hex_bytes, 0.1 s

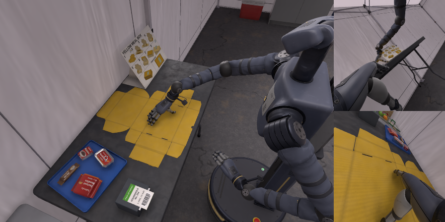R -49 1001 855, -3 100 -1, -84 -3 -55, 96, tips 14 -37 106, 25 136 106, 4 142 112, -16 138 105, -31 125 83. L 268 1053 584, -32 71 63, 33 71 -62, 96, tips 15 12 123, 21 -106 124, 4 -106 125, -13 -107 122, -28 -104 102. Base. Camera 1759, -2 73 68, 100 3 0

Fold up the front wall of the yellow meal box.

8277F07FE800800800000800800800800800800800800800800800800800800800800800800800800800000800800800800800800800800800800800800800800800800800800
